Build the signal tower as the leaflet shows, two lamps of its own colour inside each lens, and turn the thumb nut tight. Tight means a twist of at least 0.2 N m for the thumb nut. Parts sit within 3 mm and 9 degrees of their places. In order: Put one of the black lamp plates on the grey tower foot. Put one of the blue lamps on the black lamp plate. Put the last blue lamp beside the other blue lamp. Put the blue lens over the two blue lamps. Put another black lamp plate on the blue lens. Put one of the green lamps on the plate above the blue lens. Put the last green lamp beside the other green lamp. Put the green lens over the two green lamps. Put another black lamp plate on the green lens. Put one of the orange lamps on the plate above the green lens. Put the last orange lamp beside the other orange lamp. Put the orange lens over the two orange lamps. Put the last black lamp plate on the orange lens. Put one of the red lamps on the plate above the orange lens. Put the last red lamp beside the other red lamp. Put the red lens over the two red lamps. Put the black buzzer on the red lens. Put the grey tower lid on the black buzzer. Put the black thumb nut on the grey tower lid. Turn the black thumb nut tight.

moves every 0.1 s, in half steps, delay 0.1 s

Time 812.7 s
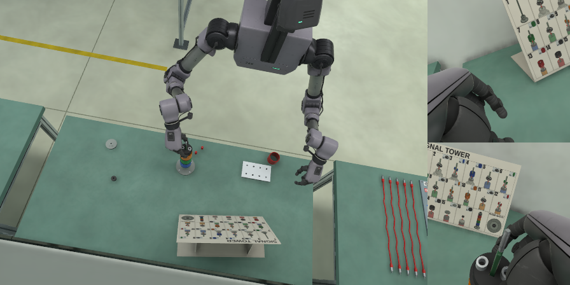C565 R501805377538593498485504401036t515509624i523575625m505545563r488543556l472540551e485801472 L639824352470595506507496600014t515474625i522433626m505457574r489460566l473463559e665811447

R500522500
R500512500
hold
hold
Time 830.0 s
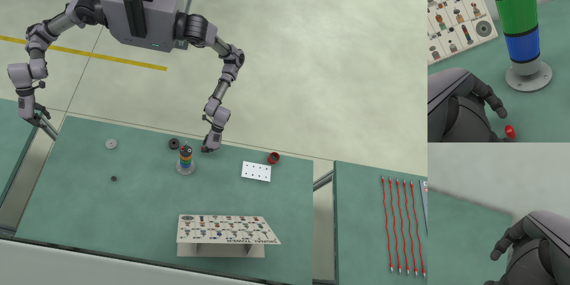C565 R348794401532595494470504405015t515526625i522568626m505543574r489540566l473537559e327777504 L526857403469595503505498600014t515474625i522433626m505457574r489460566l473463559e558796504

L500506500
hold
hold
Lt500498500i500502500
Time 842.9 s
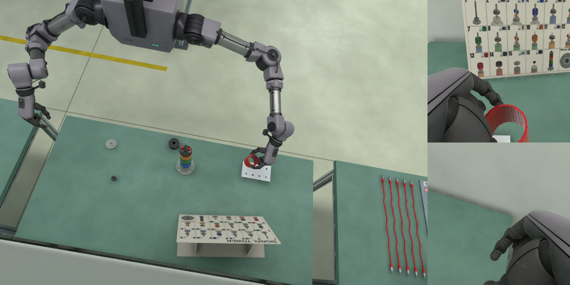C565 R349794401532595494470504405015t515526625i522568626m505543574r489540566l473537559e327777504 L581822372442581507491486599035t515489624i523423626m505456563r488458556l472461552e590750466

L412440483502520503500
L416438485500520500500
L416436488499520498500
L415436491499518498500
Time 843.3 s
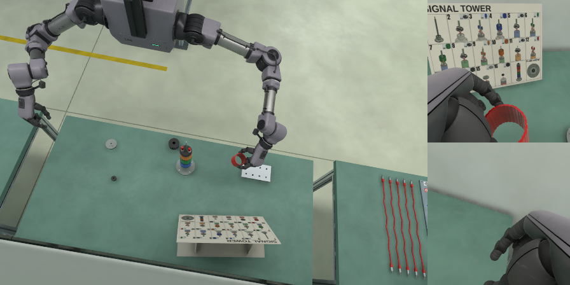C565 R349794401532595494470504405015t515526625i522568626m505543574r489540566l473537559e327777504 L565811369442580515504485599035t515489624i523422626m505455563r488457556l472460551e591747464

L415436495498516497500
L415436498495516496500
L415434502494514494500
L417434506492510491500
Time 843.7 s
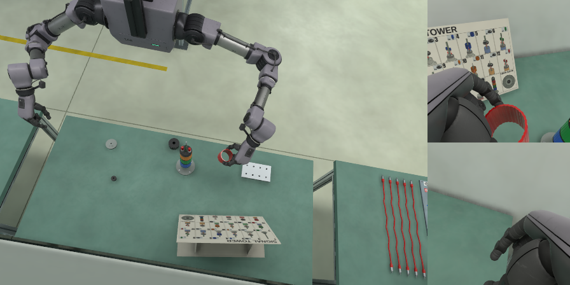C565 R349794401532595494470504405015t515526625i522568626m505543574r489540566l473537559e327777504 L545795368448583521518486597035t515489624i523422626m505455563r488457556l472460551e590747462

L415432510490506487500
L415432514487504487500
L414434517487504487500
L422436517487504487500
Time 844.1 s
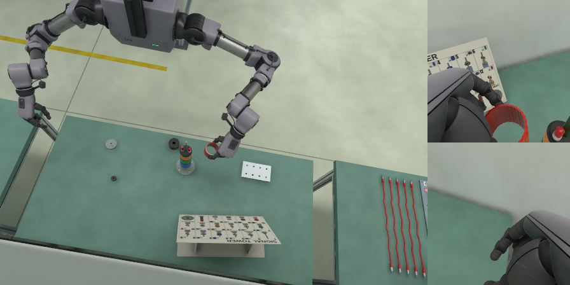C565 R349794401532595494470504405015t515526625i522568626m505543574r489540566l473537559e327777504 L527781370458589516521492597035t515489624i523423626m505455563r488457555l472460551e587754459

L439450511489502490500
L460468508493502492500
L479484504
hold
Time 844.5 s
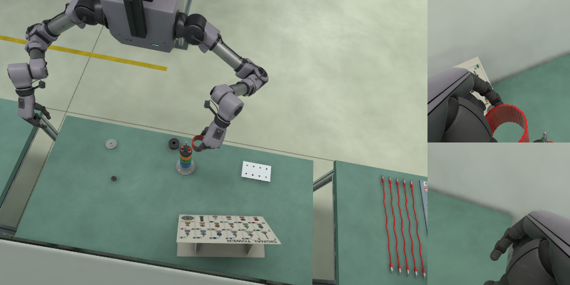C565 R349794401532595494470504405015t515526625i522568626m505543574r489540566l473537559e327777504 L515771372464593510522498598035t515489624i523423626m505455563r488457555l472460551e577769450

hold
hold
L485502507
L466504514
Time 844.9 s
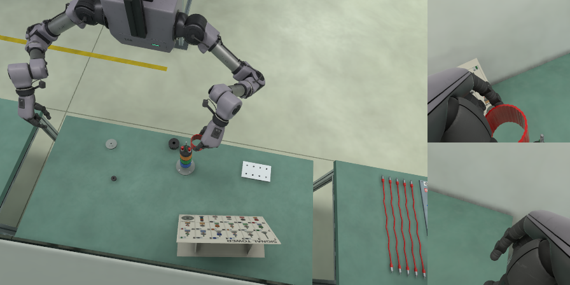C565 R349794401532595494470504405015t515526625i522568626m505543574r489540566l473537559e327777504 L515771372464593511522497598035t515489624i523423626m505455563r488457555l472460551e576771450

L449512519502500499500
L444526523
L459554518
L484578508
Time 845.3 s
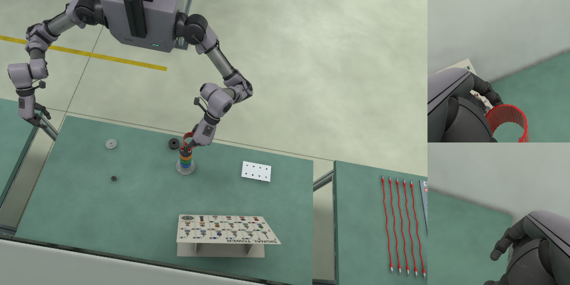C565 R349794401532595494470504405015t515526625i522568626m505543574r489540566l473537559e327777504 L504776376464593511522497598035t515489624i523423626m505455563r488457555l472460551e559789447

L498584504502502499500
L500576500
L500568500
L500556500
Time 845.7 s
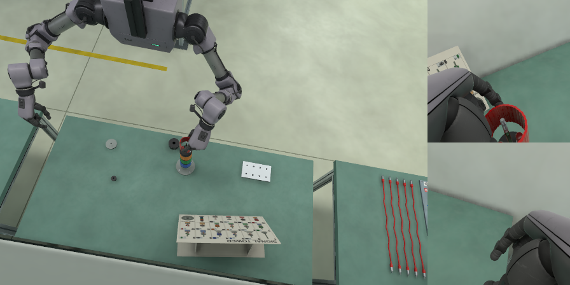C565 R349794401532595494470504405015t515526625i522568626m505543574r489540566l473537559e327777504 L504791377465593512523496597035t515489624i523422626m505455563r488457555l472460551e554796454

L500540500
L500526500
L500514500
hold
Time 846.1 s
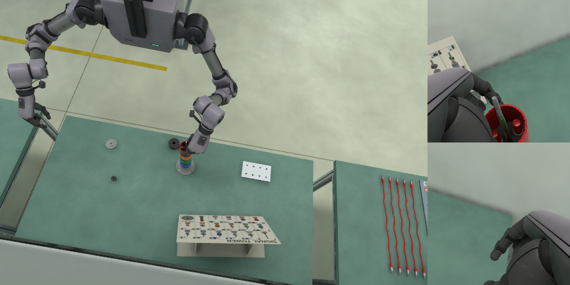C565 R349794401532595494470504405015t515526625i522568626m505543574r489540566l473537559e327777504 L504801377465593512523496597035t515489624i523423626m505455563r488457555l472460551e551800459

hold
L500500500t501491500i499509499
Lt499500500i500501500
L500498500t500501500i500499500
hold
Lt501500500i500499500
L502496499t500501500i500499500
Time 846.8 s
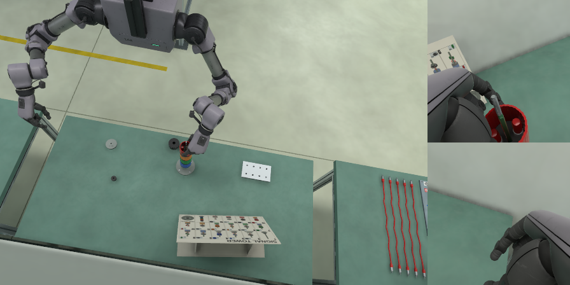C565 R349794401532595494470504405015t515526625i522568626m505543574r489540566l473537559e327777504 L504800377465593512523496597038t514491624i523421626m505455563r488457555l472460551e551800459

L508484498t500505500i500495500m500500501
L519470493t500508500i501490500m500501505r500502505l500501504
L545468485t500506500m500502507r500501505
L567474476t500502500m500502508r500501505l500501505
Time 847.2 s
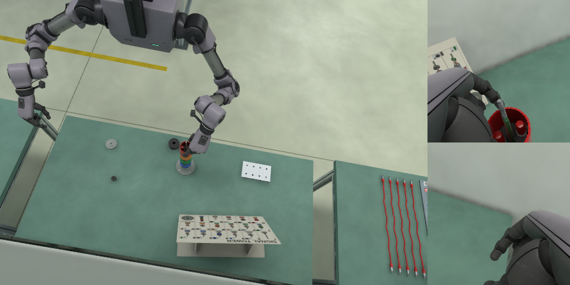C565 R349794401532595494470504405015t515526625i522568626m505543574r489540566l473537559e327777504 L506796376465593512523496597048t515497624i524413626m505456566r488458558l472461553e561792457

L583484464500500500500t500499500i500499500m500500506r500501505l500501504
L591498457499502498500r500501505l500501504
L583524471496506498500r500501504
L569548493495508496500m500500501
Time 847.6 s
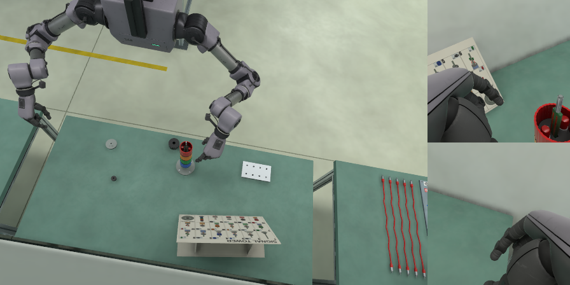C565 R349794401532595494470504405015t515526625i522568626m505543574r489540566l473537559e327777504 L524794368466593512524496597049t515497624i524410626m505456573r489459565l473462558e579773459

L534568529497506495500
L499578557498504497500
L481582572498506497500
L476580576498506497500
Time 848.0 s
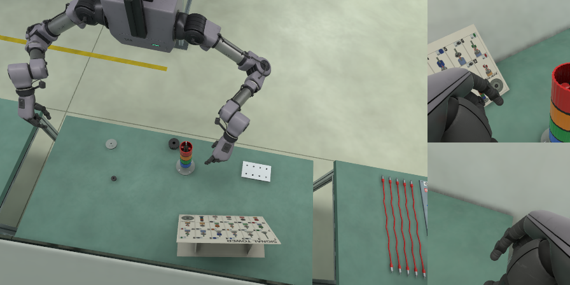C565 R349794401532595494470504405015t515526625i522568626m505543574r489540566l473537559e327777504 L530809376470595512529497596049t515497624i524410626m505456574r489460566l473462559e586763470

L473580575498504497500
L472578573499504498500
L468578571499506498500
L462574565498506497500
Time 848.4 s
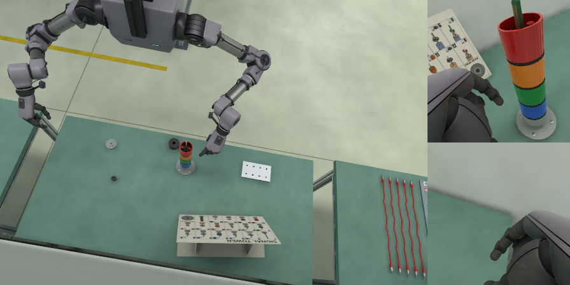C565 R349794401532595494470504405015t515526625i522568626m505543574r489540566l473537559e327777504 L524826392472595512532498595049t515497624i524410626m505456574r489460566l473462559e582774484

L445570552498506497500
L428564539498506497500
L411552519498506497500
L404540504500504496500
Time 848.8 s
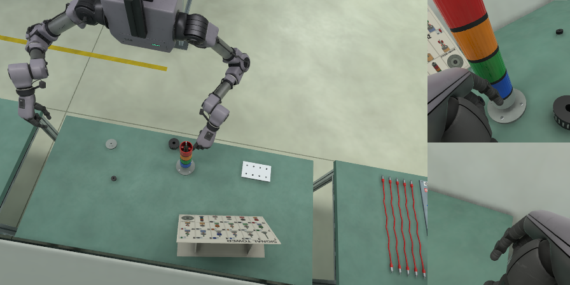C565 R349794402532595494470504405015t515526625i522568626m505543574r489540566l473537559e327777504 L512841402475596511536499593049t515497624i524410626m505456574r489460566l473462559e552802497

L418526496501504497500
L443514495
L474506495
L492502498
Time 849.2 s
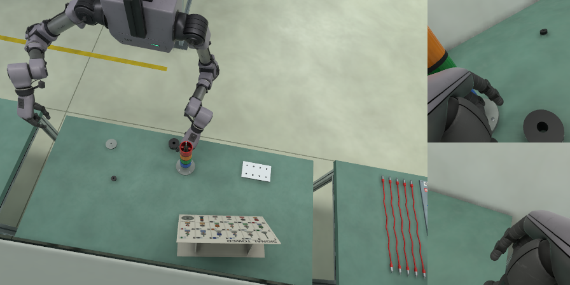C565 R348794401532595494470504405015t515526625i522568626m505543574r489540566l473537559e327777504 L497846401476597511538499592049t515497624i524410626m505456574r489460566l473462559e528811497

hold
L500500500
L498502501
L490510506
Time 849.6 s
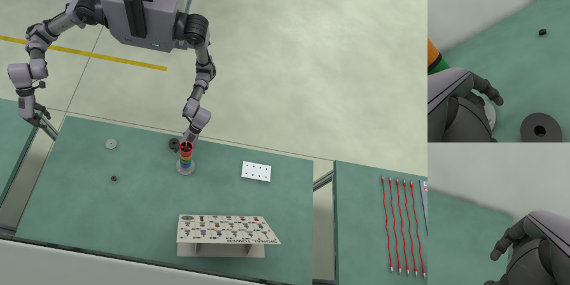C565 R349794401532595494470504405015t515526625i522568626m505543574r489540566l473537559e327777504 L496846401477597511538499592049t515497624i524410626m505456574r489460566l473462559e525812497

L479520512
L466536521
L457548526
L466548521
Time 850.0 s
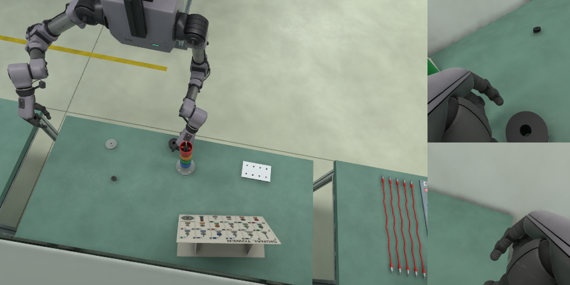C565 R349794401532595494470504405015t515526625i522568626m505543574r489540566l473537559e327777504 L491852404476597511538499592049t515497624i524410626m505456574r489460566l473462559e518813500

L483536510
L497520502
hold
L498500501
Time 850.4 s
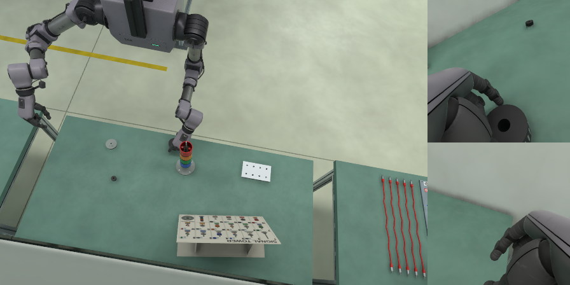C565 R349794401532595494470504405015t515526625i522568626m505543574r489540566l473537559e327777504 L487858406477597511538499592049t515497624i524410626m505456574r489460566l473462559e510813503

L498500501
Lt500499500i500501500
Lt500496500i499504500
hold
Lt500496500i499504500
